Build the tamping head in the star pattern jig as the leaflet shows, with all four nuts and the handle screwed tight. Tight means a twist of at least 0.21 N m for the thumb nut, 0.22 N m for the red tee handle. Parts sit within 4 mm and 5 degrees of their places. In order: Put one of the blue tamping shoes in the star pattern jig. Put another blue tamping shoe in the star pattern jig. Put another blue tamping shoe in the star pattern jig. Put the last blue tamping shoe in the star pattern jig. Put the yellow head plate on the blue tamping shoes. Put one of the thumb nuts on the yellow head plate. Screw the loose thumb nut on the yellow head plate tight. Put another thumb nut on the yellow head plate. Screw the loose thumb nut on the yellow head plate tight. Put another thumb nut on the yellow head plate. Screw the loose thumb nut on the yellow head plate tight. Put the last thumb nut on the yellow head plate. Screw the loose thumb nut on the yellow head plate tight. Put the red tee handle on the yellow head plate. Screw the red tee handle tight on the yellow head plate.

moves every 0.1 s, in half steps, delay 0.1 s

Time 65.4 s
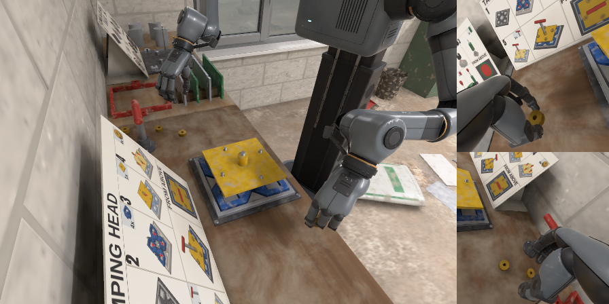C542 R464603436502600501446502416045t517516624i526578625m506578625r485578621e490527541 L552619332499600501562499579010t515473623i525436625m506456566r487459558e651584384

L439474574499432498500
L436472574499432498500m500499499r500499499
L434470575500434500500
L437472572502436499500
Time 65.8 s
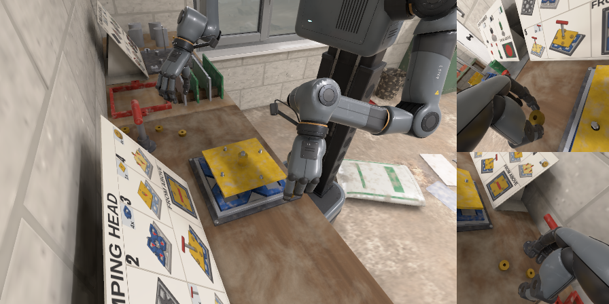C542 R464603436502600501446502416045t517516624i526578625m506578625r485578621e490527541 L540614346498600501521500598011t516473623i525436625m506456563r487458557e629593392

L445476566500442497500
L455482556500452497500
L470498539499468498500
L483512521500484500500
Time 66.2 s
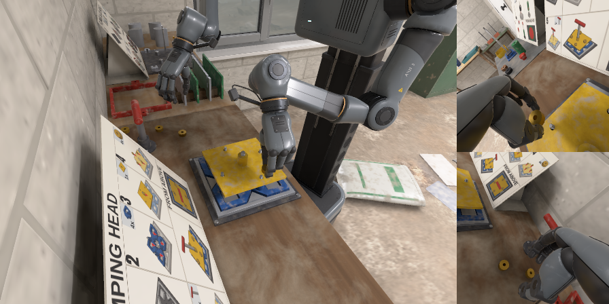C542 R464604436502600501446502416045t517516624i526578625m506578625r485578621e490527541 L526608361499600500474499597011t516473623i525436625m506455564r487458557e605593400

L493512508502494499500
hold
hold
hold
hold
